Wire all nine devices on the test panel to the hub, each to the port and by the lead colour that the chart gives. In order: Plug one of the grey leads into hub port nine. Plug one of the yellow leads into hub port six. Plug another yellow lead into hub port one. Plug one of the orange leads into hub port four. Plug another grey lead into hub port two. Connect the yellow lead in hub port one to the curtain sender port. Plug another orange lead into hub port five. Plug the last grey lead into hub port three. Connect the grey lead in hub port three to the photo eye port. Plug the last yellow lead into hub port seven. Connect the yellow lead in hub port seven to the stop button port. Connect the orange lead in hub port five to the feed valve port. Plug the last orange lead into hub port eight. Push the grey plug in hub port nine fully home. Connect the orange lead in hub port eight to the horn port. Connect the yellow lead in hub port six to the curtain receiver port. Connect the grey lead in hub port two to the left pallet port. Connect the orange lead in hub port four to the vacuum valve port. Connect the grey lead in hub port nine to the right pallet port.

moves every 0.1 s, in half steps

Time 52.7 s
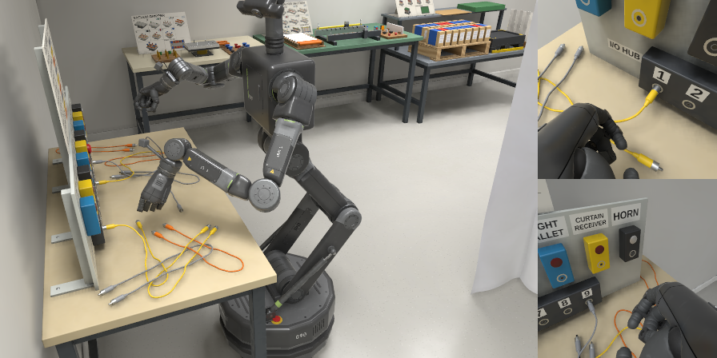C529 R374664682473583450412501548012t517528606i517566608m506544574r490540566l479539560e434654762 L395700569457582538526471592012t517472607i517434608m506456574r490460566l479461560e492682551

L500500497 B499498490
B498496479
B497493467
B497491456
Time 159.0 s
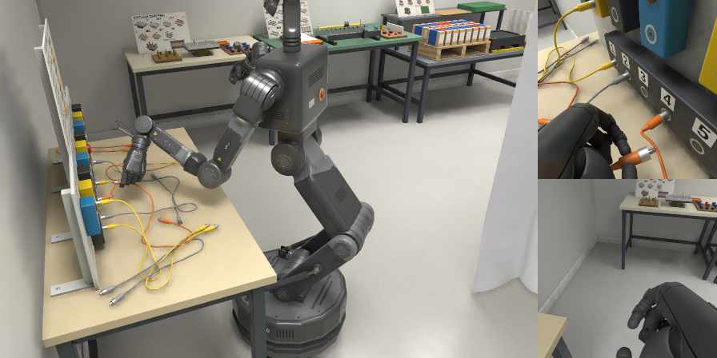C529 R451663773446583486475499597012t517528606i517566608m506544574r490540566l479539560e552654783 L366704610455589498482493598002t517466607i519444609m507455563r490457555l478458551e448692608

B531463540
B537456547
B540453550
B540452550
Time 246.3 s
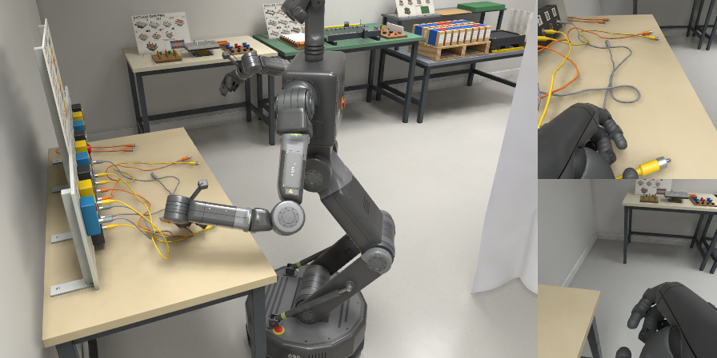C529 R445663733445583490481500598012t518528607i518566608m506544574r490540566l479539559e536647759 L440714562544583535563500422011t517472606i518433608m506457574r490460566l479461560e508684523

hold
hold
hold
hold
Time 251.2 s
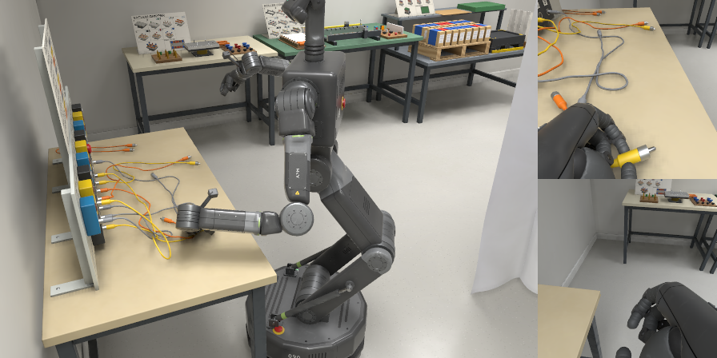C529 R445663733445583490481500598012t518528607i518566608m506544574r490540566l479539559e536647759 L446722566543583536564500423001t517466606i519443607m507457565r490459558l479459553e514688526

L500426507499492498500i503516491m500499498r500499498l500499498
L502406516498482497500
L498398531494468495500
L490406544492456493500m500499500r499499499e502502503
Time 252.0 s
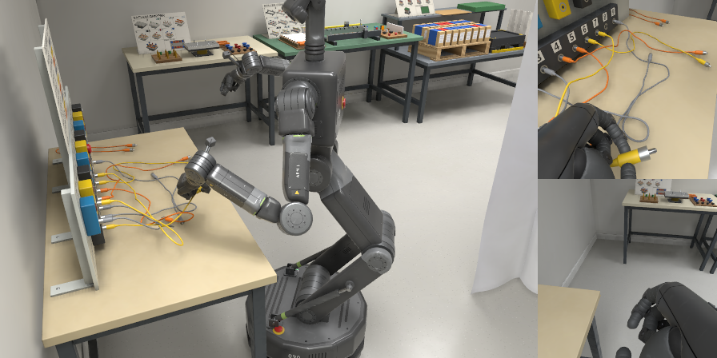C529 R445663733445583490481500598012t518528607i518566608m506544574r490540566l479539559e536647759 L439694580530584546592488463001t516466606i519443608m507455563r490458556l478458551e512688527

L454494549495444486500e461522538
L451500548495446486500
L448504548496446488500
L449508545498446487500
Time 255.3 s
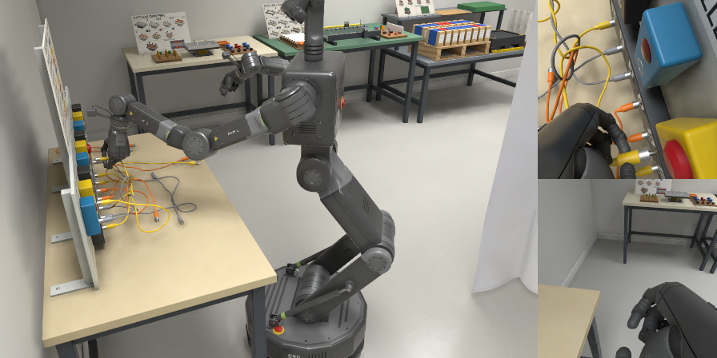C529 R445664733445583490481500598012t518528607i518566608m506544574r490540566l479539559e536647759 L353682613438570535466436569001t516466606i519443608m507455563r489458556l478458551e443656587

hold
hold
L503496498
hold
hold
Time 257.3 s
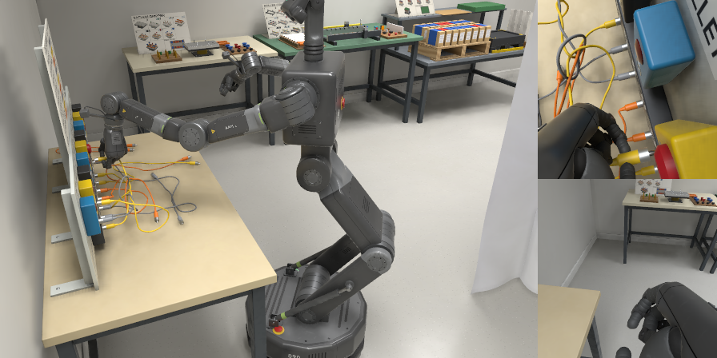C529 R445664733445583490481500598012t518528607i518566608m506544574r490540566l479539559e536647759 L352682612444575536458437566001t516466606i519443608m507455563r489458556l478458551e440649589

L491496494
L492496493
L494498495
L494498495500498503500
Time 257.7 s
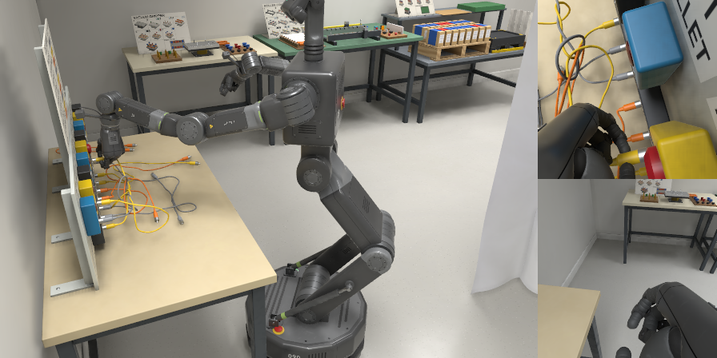C529 R445664733445583490481500598012t518528607i518566608m506544574r490540566l479539559e536647759 L350682612446576536456438565001t516465606i519443608m507455563r489457556l478458551e438643590

L494496495498498507500
L494496495497500510500
L492498493497500510500
L492498493497500510500
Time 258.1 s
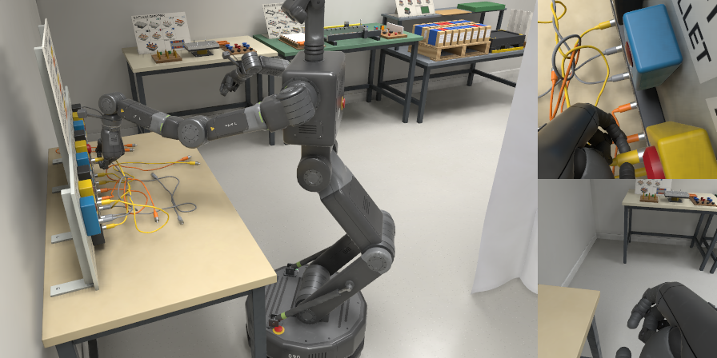C529 R445664733445583490481500598012t518528607i518566608m506544574r490540566l479539559e535647759 L349682611442573535459437566001t515465606i519443608m507455563r489457556l478458551e439646589

L491496494497500510500
L491496494496500508500
L488494494496500508500
L488494494496500508500
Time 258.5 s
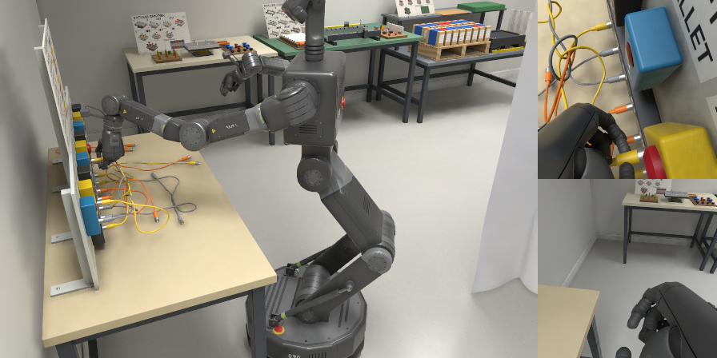C529 R445664733445583490481500598012t518528607i518566608m506544574r490540566l479539559e535647759 L348682611438571533463437568001t515465606i519443608m507455563r489457556l478458551e440649589

L487494492
L488494494
L488494494
hold
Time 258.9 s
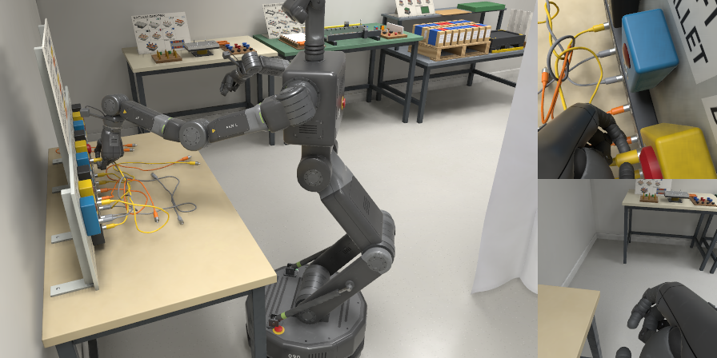C529 R445663733445583490481500598012t518528607i518566608m506544574r490540566l479539559e535647759 L348682611437571532463437568001t515465605i519443608m507455563r489457556l478458551e440648589

hold
hold
R488514494 L494496495
R479530491 L499496496
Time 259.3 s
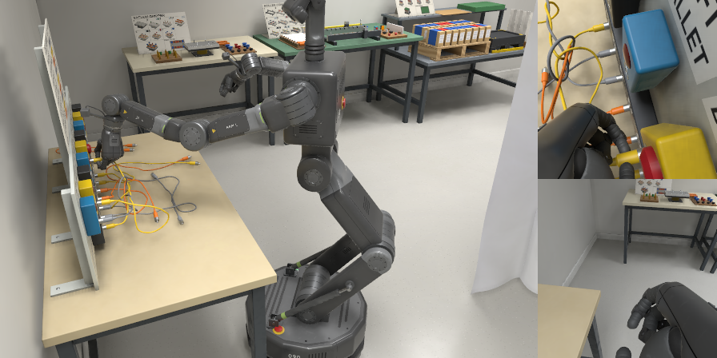C529 R444665733445583489481500598012t518528607i518566608m506544574r490540566l479539559e535648759 L348682611437571532463437568001t515465606i519443608m507455563r489458556l478458551e440649589

R468546486 L503498498501500502500
R464552484 L506498498t504484491r500499500
R467548485 L503498498t503489494i502511493m500501502r500501502l500501501
R476536488 Lt502498500i500500498m500501506r500501503l501501503
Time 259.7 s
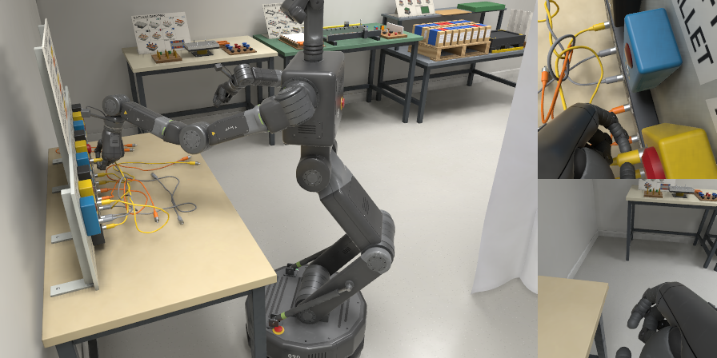C529 R437676730446583489481500598012t518528607i518566608m506544574r490540566l479539559e530656755 L348682611437571532463436568001t516465606i522443608m507456564r490458556l478459551e441651588

R490518493 L500494497t501506502i497492500m500501510r501503507l501502507
L502490496t501507502i495491500m500501509r500501509l500501505
L513474501t501508502i497492500r500501508
L527458500500502500500t501503499i499497500r500499506l500500502
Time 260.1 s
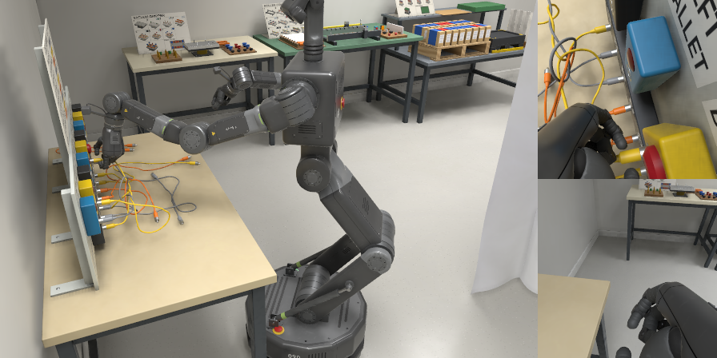C529 R436678730445583490481500598012t518528607i518566608m506544574r490540566l479539559e529657754 L349678611437570532464436568013t518473608i517433608m507457574r490460566l478460557e441651588

L544450475496508501500t500500499
L554458441492518499500i500502500e511544440
L545480413484536499500r500500499l501500501
L530498399480550500500
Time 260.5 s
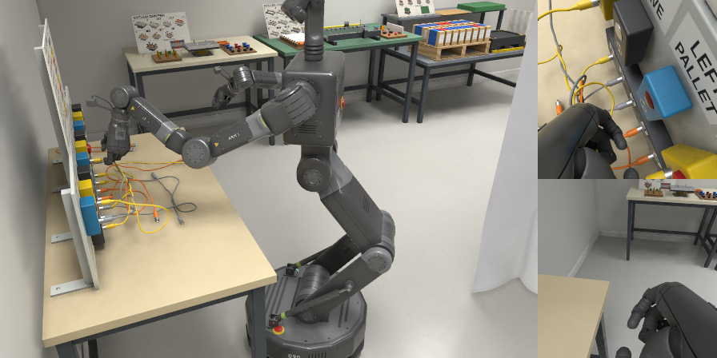C529 R436677730445583489481500598012t518528607i518566608m506544574r490540566l479539559e529657754 L359672599443573538477442578011t517472607i517434608m507457574r490459568l479460559e443659578

L530508402476558500500r500500498
L539508417475558503500
L554506431476558508500
L564502441477558509500e552532395
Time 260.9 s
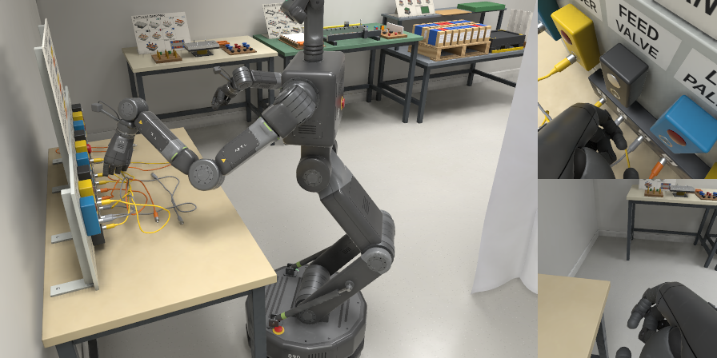C529 R436677730445583489481500598012t518528607i518566608m506544574r490540566l479539559e529657754 L368674583458579545514457589011t517472607i517434608m507457574r490459566l479460559e450667557

L572502450478558511500e559526395
L575502457479558513500e566522397
L577500463482556513500
L580496467485556516500
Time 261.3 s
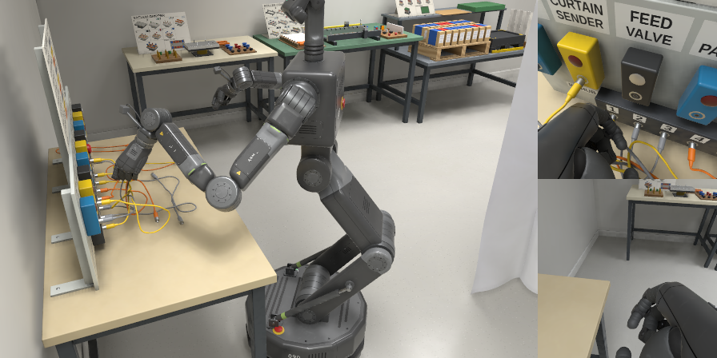C529 R436677730445583490481500598012t518528607i518566608m506544574r490540566l479539559e529657754 L384674575470582548553473580011t517472607i517434608m507457574r490459566l479460559e464672536

L582494470486558518500
L582492473487558519500
L582488473488558521500
L584484473491556521500
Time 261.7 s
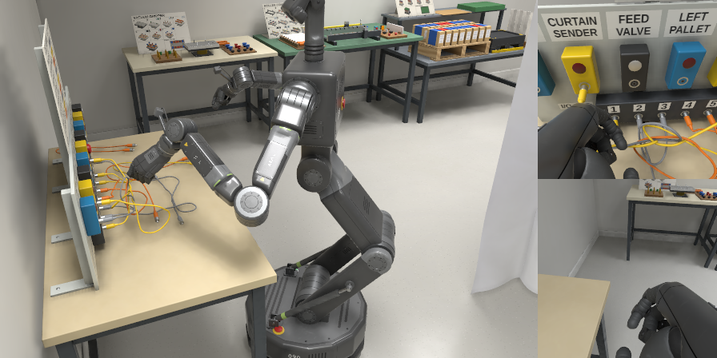C529 R436677729445583490481500598012t518528607i518566608m506544574r490540566l479539559e529657754 L400673570477583550581488557011t517472607i517434608m507457574r490459566l479460559e484671517

L593474472494552519500
L596466469497544517500
L580462471498528511500
L558466478499514506500
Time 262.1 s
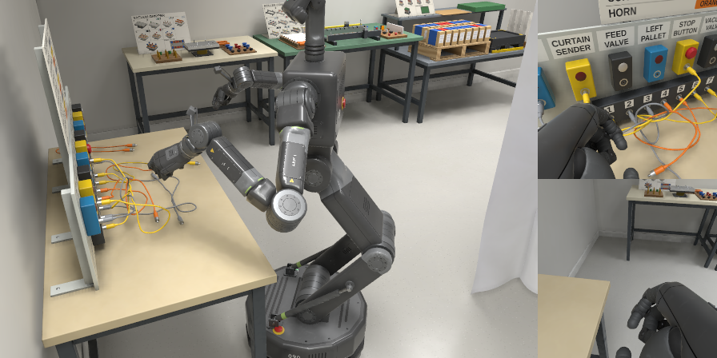C529 R436677729445583490481500598012t518528607i518566608m506544574r490540566l479539559e529657754 L420665564483583554596502529011t517472607i517434608m507457574r490459566l479460559e506668507

L529478489
hold
hold
hold
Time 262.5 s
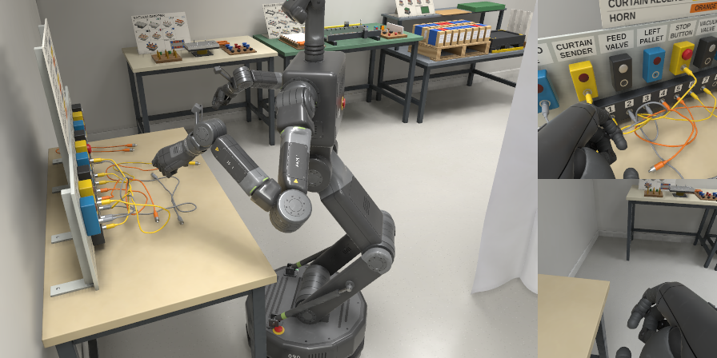C529 R436677729445583490481500598012t518528607i518566608m506544574r490540566l479539559e529657754 L422664563483583554596501528011t517472607i517434608m507457574r490459566l479460559e509669508

hold
L500500500
hold
R500498500
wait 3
B500501502
B499502507
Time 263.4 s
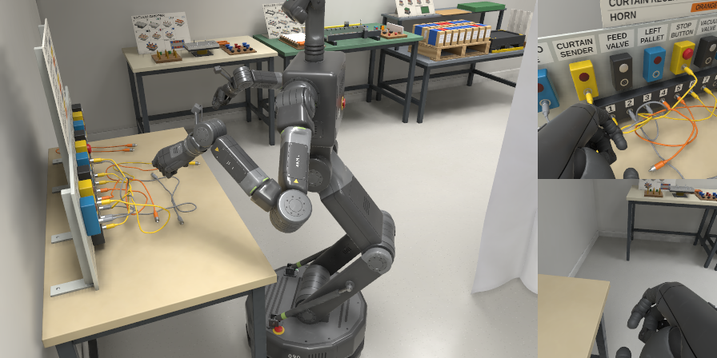C529 R436677729445583490481500598012t517528607i518566608m506544574r490540566l479539559e529657754 L423664563483583554596501528011t517472607i517434608m507457574r490459566l479460559e510669507

B497505516
B496508526
B494511535
B493513542
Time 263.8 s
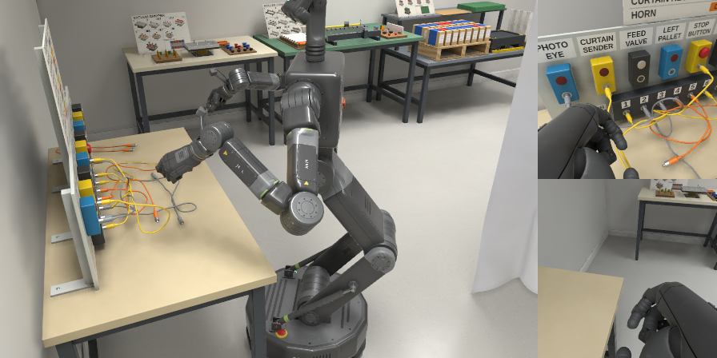C529 R430677719446583486474500597012t517528607i518566608m506544574r490540566l479539559e521657750 L428664553480583552594501534011t517472607i517434608m507457574r490459566l479460559e518669503

B491515550
R500498500 B490517558
B489519564
B488520570
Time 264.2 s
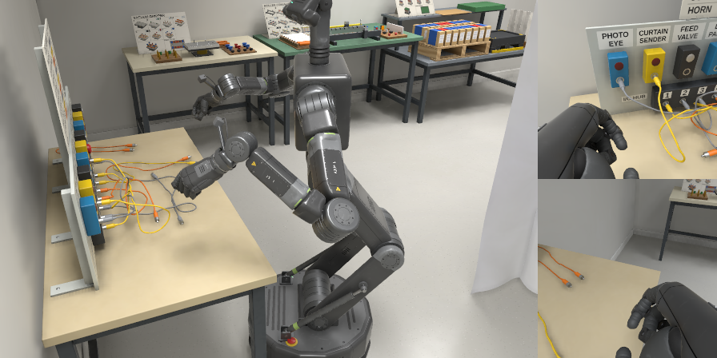C529 R419677694449583477459500591012t518528607i518566608m506544574r490540566l479539559e504657739 L444664529471583549587501549011t517472607i517434608m507457574r490459566l479460559e541669495

B487522575
B486523580
B485524583
B484525585
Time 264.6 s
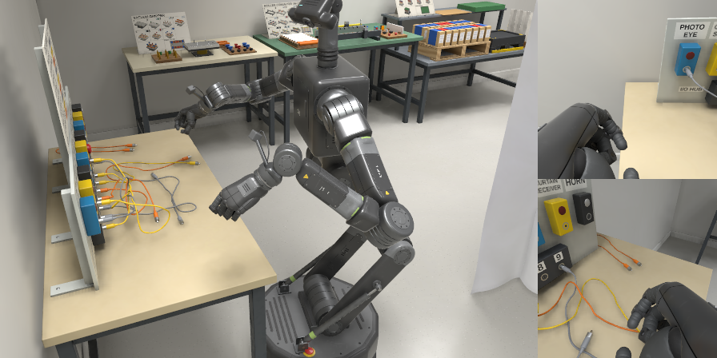C529 R411677661455583468442500581012t518528607i518566608m506544574r490540566l479539559e483657719 L467664504463583542576501565011t517472607i517434608m507457574r490459566l479460559e574669490

B484525586
B484525587
B485525587
B485525585
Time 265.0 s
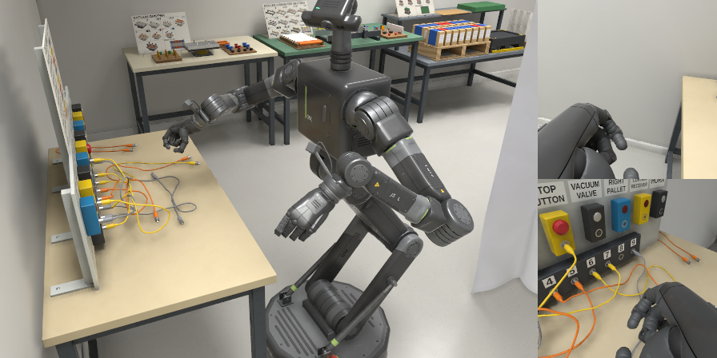C529 R411677613465583457422500562012t518528607i518566608m506544574r490540566l479539559e466657692 L509664478452583530555501584011t517472607i517434608m507457574r490459566l479460559e611669493

B486524581
B486523579
B487522575
B487520569
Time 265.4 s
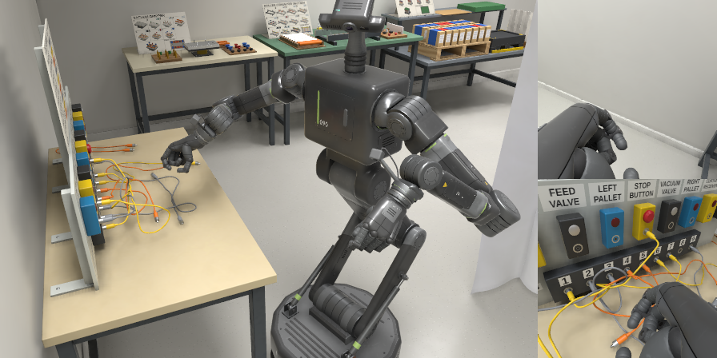C529 R420677580475583451411500545012t518528607i518566608m506544574r490540566l479539559e457657665 L543664467447582520537501593011t517472607i517434608m507457574r490459566l479460559e643669503

B489519563
B490517556
B492515549
B493512542
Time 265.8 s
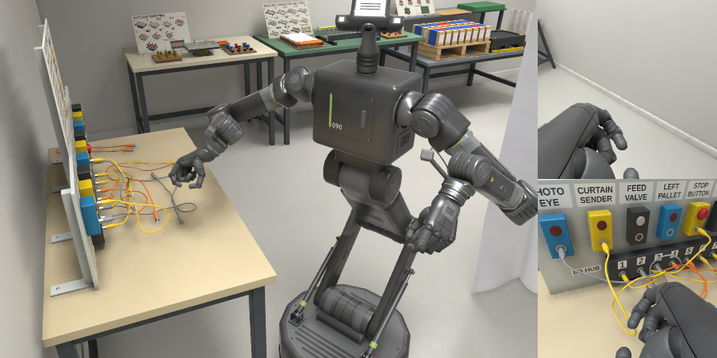C529 R434677550484583447404500527012t518528607i518566608m506544574r490540566l479539559e454657644 L577664463444582509518501598011t517472607i517434608m507457574r490459566l479460559e665669516

B495510534
B496507524
B497505515
hold
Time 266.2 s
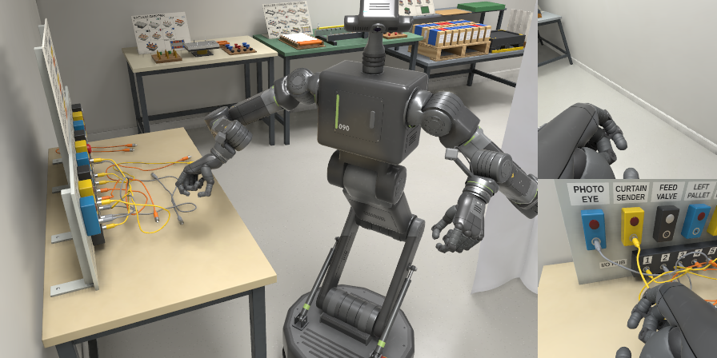C529 R441677539489583446402499520012t518528607i518566608m506544574r490540566l479539559e454657634 L590664463444582505511501599011t517472607i517434608m507457574r490459566l479460559e674669523

hold
L497498500
hold
hold
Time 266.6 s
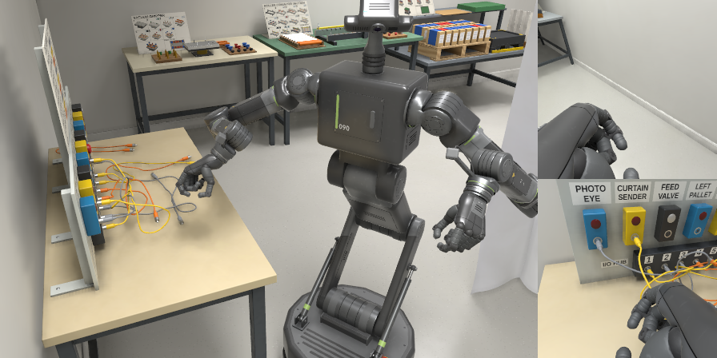C529 R441677539489583445402500520012t518528607i518566608m506544574r490540566l479539559e454657634 L590664463444583505511501599011t517472607i517434608m507457574r490459566l479460559e674669523

hold
R486502518
R469506540500498500500
R448510565500492500500
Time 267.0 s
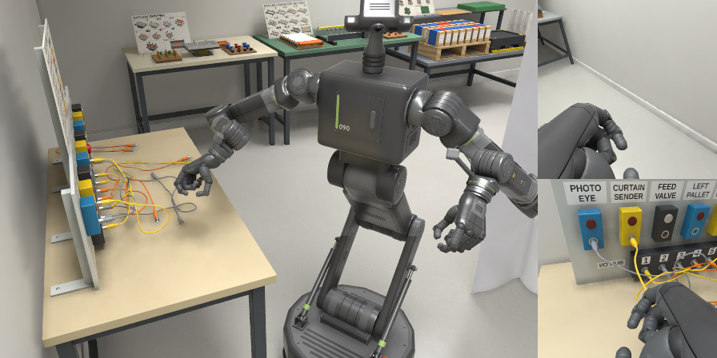C529 R438678543489583446402500519012t518528607i518566608m506544574r490540566l479539559e454655640 L590664463444583505511501599011t517472607i517434608m507457574r490459566l479460559e674669523

R434512583500486500500
R428512595500478500500
R426510599500472500500
R424510600500468500500e531298566
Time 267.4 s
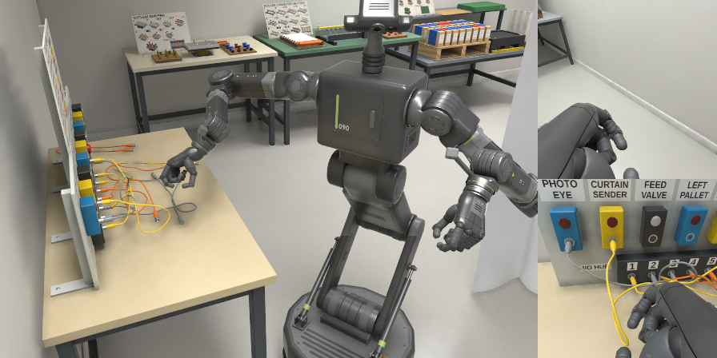C529 R424681561497583444400499505012t518528607i518566608m506544574r490540566l479539559e456626663 L590664463444583505511501599011t517472607i517434608m507457574r490459566l479460559e674669523

R423514601499468498500
R421526599499468498500
R424542590502468499500
R433556571502470499500
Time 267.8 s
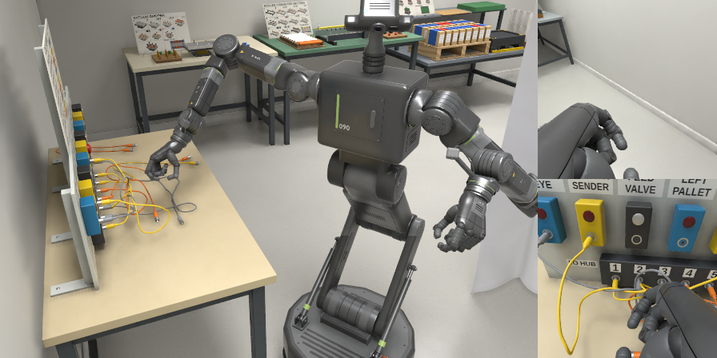C529 R409686581510583445402500482012t518528607i518566608m506544574r490540566l479539559e461603667 L590664463444583505511501599011t517472607i517434608m507457574r490459566l479460559e674669523

R444564546500476500500
R454566529500480500500
R469550515500486500500
R485534506
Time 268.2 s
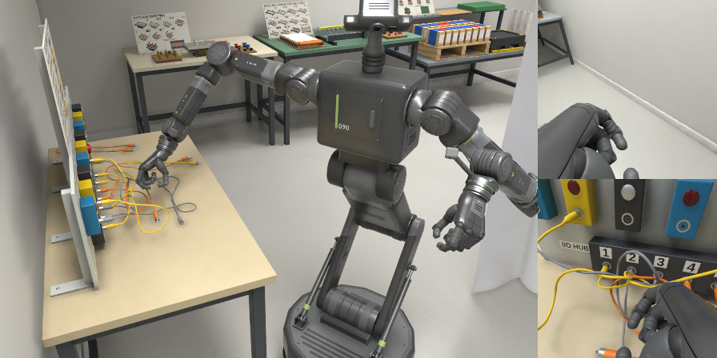C529 R400698588518583447405500468012t518528607i518566608m506544574r490540566l479539559e456609662 L590664463444583505511501599011t517472607i517434608m507457574r490459566l479460559e674669523

R494522499500498500500
R496522498500498500500
R495524496
R493526498500498500500e498534504
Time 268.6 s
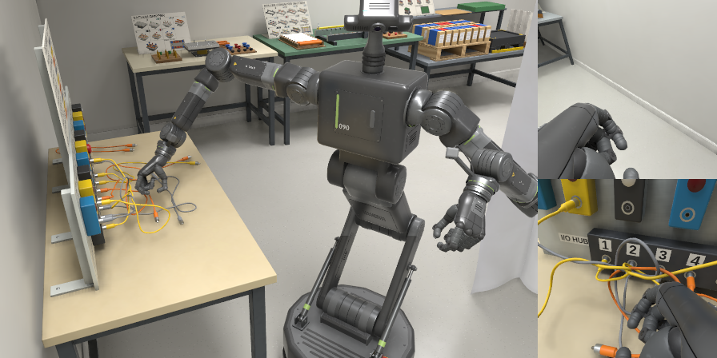C529 R398703589520583448406500465012t518528607i518566608m506544574r490540566l479539559e455614661 L590664463444583505511501599011t517472607i517434608m507457574r490459566l479460559e674669523

R492524499500498500500e500532503 Le500502500
R494524499500498500500
R496522498
R498524497500498500500
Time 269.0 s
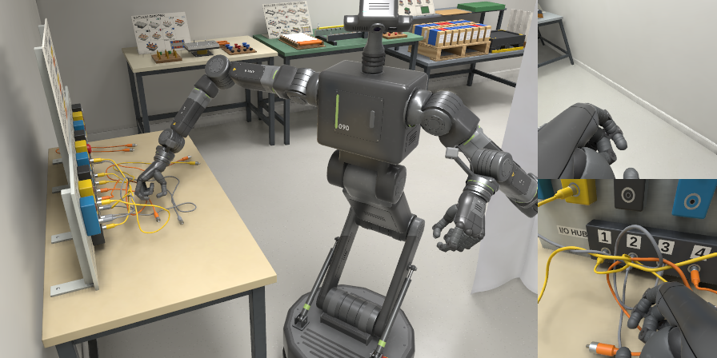C529 R397709589521583448407500464012t518528607i518566608m506544574r490540566l479539559e455620661 L590664463444583505511501599011t517472607i517434608m507457574r490459566l479460559e674669523

R500526493e487504475
R500524493e482494469
Re488492477
hold
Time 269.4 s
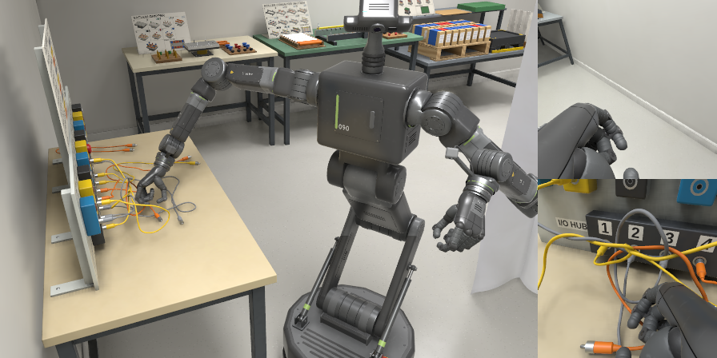C529 R397713588521583448407500463012t518528607i518566608m506544574r490540566l479539559e452620656 L590664463444583505511501599011t517472607i517434608m507457574r490459566l479460559e674669523

hold
R502500499
hold
hold
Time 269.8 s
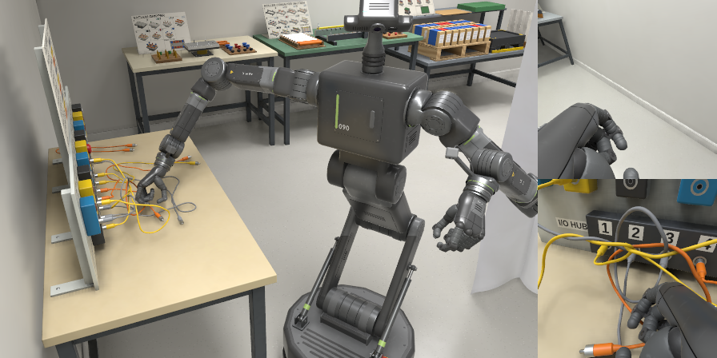C529 R397713588521583448407500463012t518528607i518566608m506544574r490540566l479539559e452619656 L590664463444583505511501599011t517472607i517434608m507457574r490459566l479460559e674669523

hold
hold
R500498497
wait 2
R500480497
R500462497
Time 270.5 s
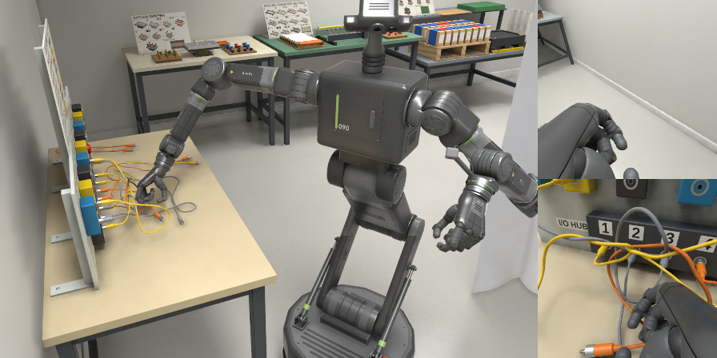C529 R397712588521583448407501463012t518528607i518566608m506544574r490540566l479539559e452619656 L590664463444583505511501599011t517472607i517434608m507457574r490459566l479460559e674669523

R502450496
R503452498e506454501
R505448496e504446495
R506448498e505444494
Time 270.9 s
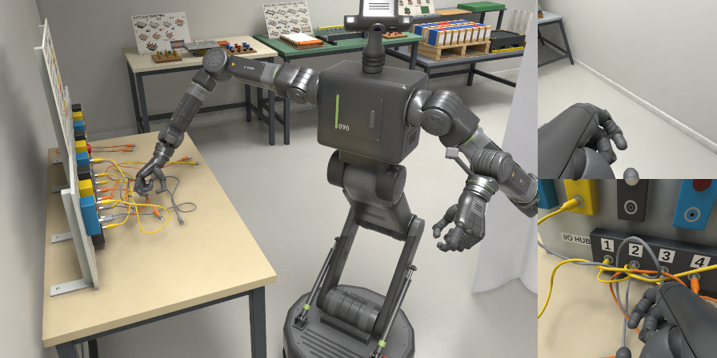C529 R398702588521583448407500463012t518528607i518566608m506544574r490540566l479539559e454610657 L590664463444583505511501599011t517472607i517434608m507457574r490459566l479460559e674669523

R508438501e511434495
R514422505
R515426507
R516444505
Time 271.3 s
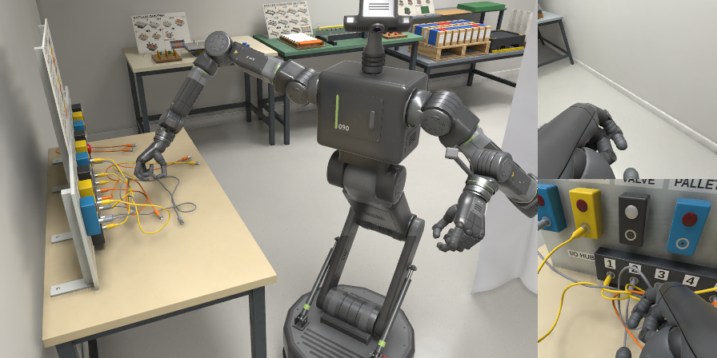C529 R400688589520583448407500463012t518528607i518566608m506544574r490540566l479539559e457596657 L590664463444583505511501599011t517472607i517434608m507457574r490459566l479460559e674669523

R511472502
hold
hold
R499500498
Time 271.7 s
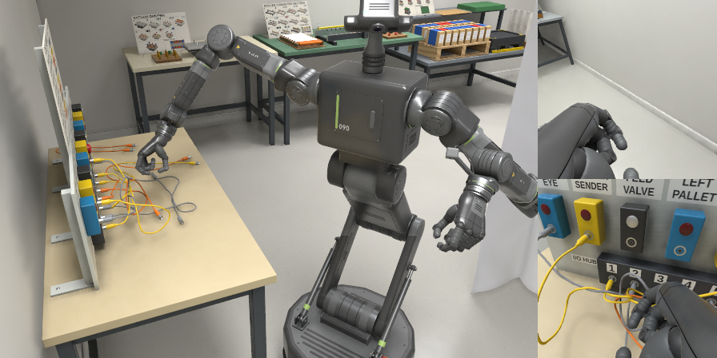C529 R401685590521583448407500463012t518528607i518566608m506544574r490540566l479539559e458592657 L590664463444583505511501599011t517472607i517434608m507457574r490459566l479460559e674669523

hold
R499498496501500502500
R497498490500500503500
R494500478498500507500
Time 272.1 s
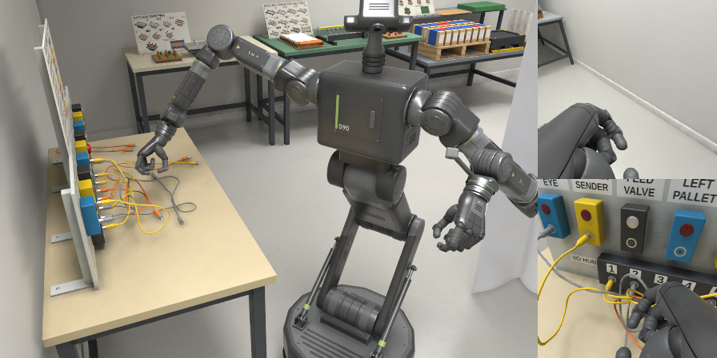C529 R401685589520583448407499463012t518528607i518566608m506544574r490540566l479539559e458593657 L590664463444583505511501599011t517472607i517434608m507457574r490459566l479460559e674669523

R490500463497500510500
R487498452495500514500
R483494446493502515500
R481490440493504515500
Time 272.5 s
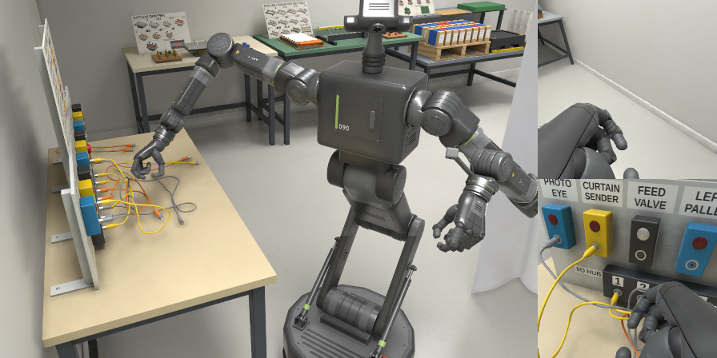C529 R398684580513582445407490463012t518528607i518566608m506544574r490540566l479539559e457602661 L590664463444583505511501599011t517472607i517434608m507457574r490459566l479460559e674669523

R477482438495506516500
R475476439495508516500e499588518
R476470446495508516500e504606519
R478466457497510512500e508616514
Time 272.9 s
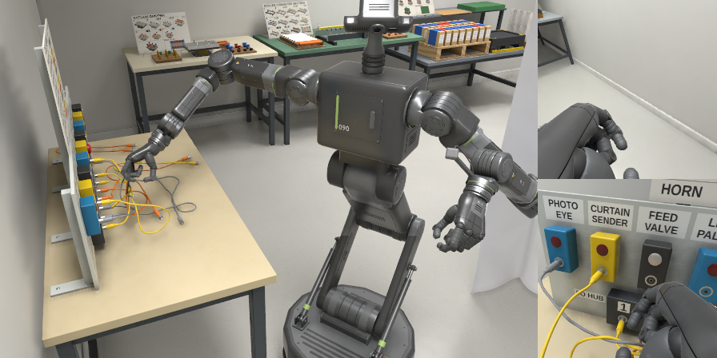C529 R394681569503581442407480468012t518528607i518566608m506544574r490540566l479539559e457618664 L590664463444583505511501599011t517472607i517434608m507457574r490459566l479460559e674669522

R478462469499510508500e512614506
R479466488500510503500e516612498
R484468499499508498500e520612490
R491474514501506494500e527612483
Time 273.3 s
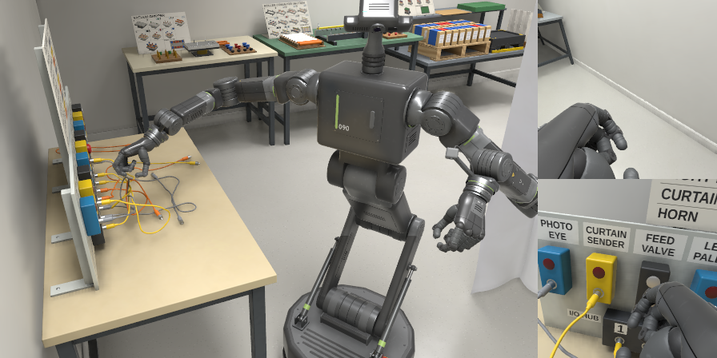C529 R389673565495580441406476475012t518528607i518566608m506544574r490540566l479539559e460641664 L590664463444583505511501599011t517472607i517434608m507457574r490459566l479460559e674669523

R498486528501504492500e532610476
R505500541505500489500e534602472
R512514551506496488500e536592468
R518526556508494487500e537584466
